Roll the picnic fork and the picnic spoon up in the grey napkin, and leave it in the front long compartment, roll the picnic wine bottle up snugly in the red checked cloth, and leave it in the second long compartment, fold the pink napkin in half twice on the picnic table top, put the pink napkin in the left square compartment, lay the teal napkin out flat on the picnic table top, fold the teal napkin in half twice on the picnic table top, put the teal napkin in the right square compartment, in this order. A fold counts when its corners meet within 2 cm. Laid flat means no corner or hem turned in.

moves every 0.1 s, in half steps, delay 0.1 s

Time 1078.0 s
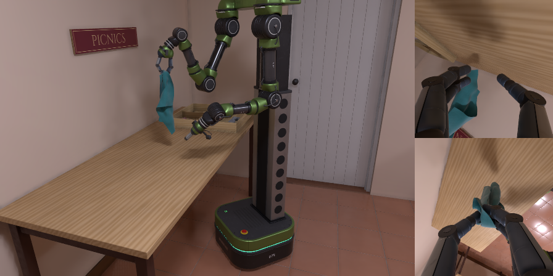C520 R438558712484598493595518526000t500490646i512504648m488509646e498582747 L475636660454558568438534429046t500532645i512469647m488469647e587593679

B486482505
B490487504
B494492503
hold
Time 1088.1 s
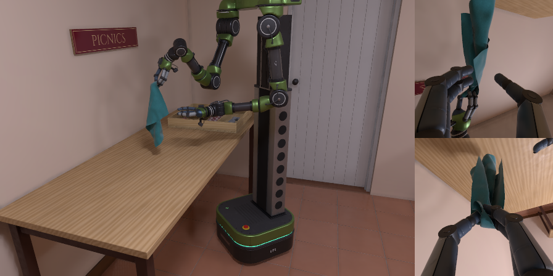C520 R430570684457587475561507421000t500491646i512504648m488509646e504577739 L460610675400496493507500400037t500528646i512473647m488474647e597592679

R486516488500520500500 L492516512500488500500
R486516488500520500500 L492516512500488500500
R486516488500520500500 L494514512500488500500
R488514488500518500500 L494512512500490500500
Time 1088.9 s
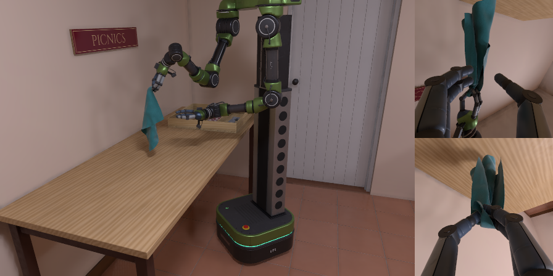C520 R425575680453587483545507411000t500491646i512504648m488509646e502574734 L458614677402496482518500402037t500528646i512473647m488474647e589593679

hold
hold
hold
hold
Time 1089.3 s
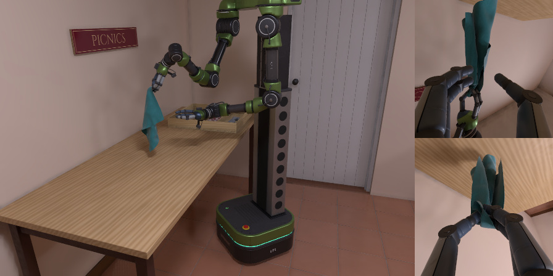C520 R425575680453587483545506411000t500491646i512504648m488509646e502574734 L458614677402496482518500402037t500528646i512473647m488474647e589593679

hold
hold
hold
hold
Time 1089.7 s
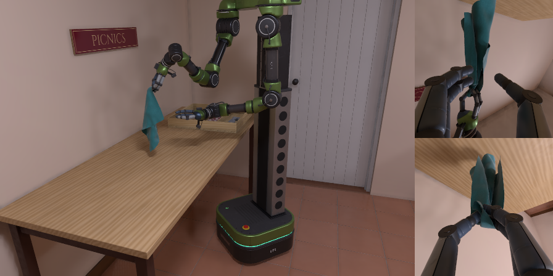C520 R425575680453587482545506411000t500491646i512504648m488509646e502574734 L458614677402496482518500402037t500528646i512473647m488474647e589593679

hold
hold
hold
L494500502498498500500t500498500i500501500m500502500
L484500500498496500500t500494498i500504499m500505498
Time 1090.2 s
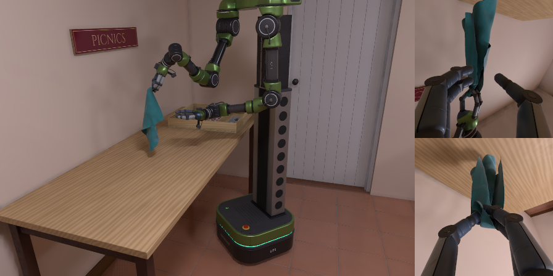C520 R425575680453587482545506411000t500491646i512504648m488509646e502574734 L458614677402496482518500402037t500528646i512473647m488474647e589593680

L472500500500494500500t500497499i500502499m500502499
L462500498500492502500t500493498i500505499m500506499
L456500497500492502500t500500501i500500501m500500501
L452500495500492502500t500496500i500503500m500503500
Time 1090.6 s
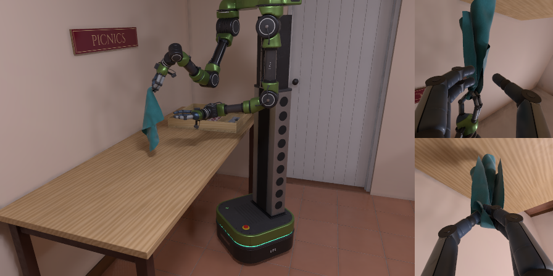C520 R425575680453587483545506411000t500491646i512504648m488509646e502574734 L453615677402496479521499402027t500522644i512477646m488478646e582594682

L452500493500492500500t500503502i500499501m500497501
L452500493500492500500t500503500
L452500491498494502500
L452498491t500502500m500499500
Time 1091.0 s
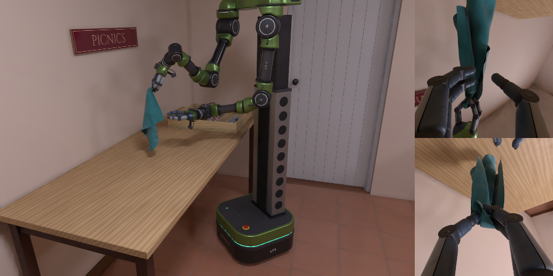C520 R425575680453587482545506411000t500491646i512504648m488509646e502574734 L445615675403495475525500403030t500524645i512477647m488477647e573593684

L454498489
L456498487500500502500
L464500486
L472498490
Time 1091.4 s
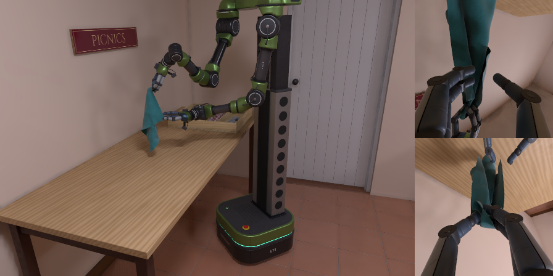C520 R425575680453587482545506411000t500491646i512504648m488509646e502574734 L437615673404493474526499404032t500525645i512476647m488477647e565592686

L484498492
hold
hold
hold
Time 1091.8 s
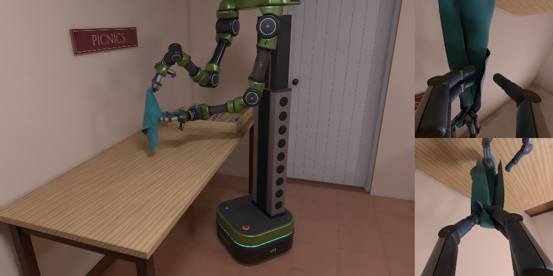C520 R425575680453587482545506411000t500491646i512504648m488509646e502574734 L434615672404493474526499404032t500525645i512476647m488477647e563592686

Lt500496500i500505500m500505500
Lt500495500
Lt500495500i500505500m500505500
Lt500495500i500505500m500505500
Lt500495500i500505500m500505500
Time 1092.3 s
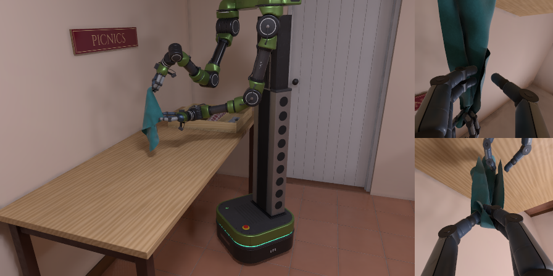C520 R425575680453587482545506411000t500491646i512504648m488509646e502574734 L433615672404493474526499403022t500520645i512481647m488481647e563592686

Lt500495500i500505500m500505500
Lt500495500i500506500m500505500
Lt500495500i500505500m500505500
Lt500495500i500506500m500505500
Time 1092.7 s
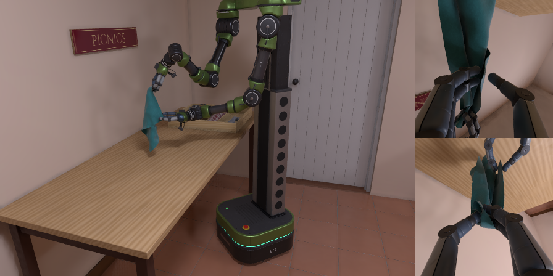C520 R425575680453587482545506411000t500491646i512504648m488509646e502574734 L433615672404493474526499403011t500515645i512487647m488487647e563592686

Lt500495500i500506500m500506500
Lt500495500i500506500m500506500
Lt500495500i500505500m500506500
Lt500495500i500506500m500506500
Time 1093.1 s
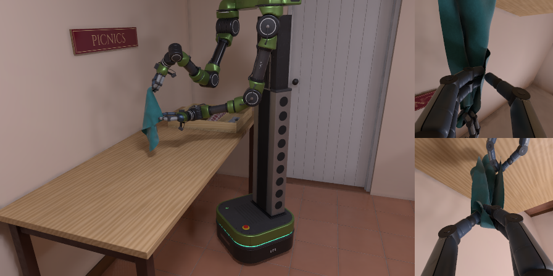C520 R425575680453587482545506411000t500491646i512504648m488509646e502574734 L433615672404493474526499403000t500509646i512493647m488493647e563592686

Lt500494499i500507499m500506499
Lt500494499m500506499
Lt500494498i500505498m500506498
Lt500488494i500509495m500510495
Lt500483491i500514493m500515493
Lt500482491i500515493
Lm500515493
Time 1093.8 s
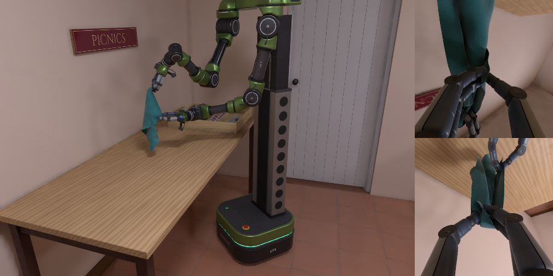C520 R425575680453587482545506411000t500491646i512504648m488509646e502574734 L433615672404493474526499403000t500506646i512497647m488496648e563592686

Lt500483491
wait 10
L508494492500500498500
R504498502500496500500 L514488482500500494500
R506500502498492500500 L524478466502502490500
R510500504496490498500 L533468456502504486500
